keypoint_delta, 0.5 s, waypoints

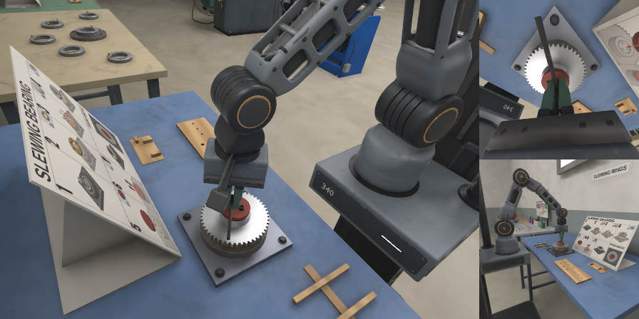R 18 371 349, -1 100 0, -100 -1 5, 5. Base. Camera 482, 5 63 77, 100 -8 0

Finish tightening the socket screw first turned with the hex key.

R499504500494500490510500511 B501500500
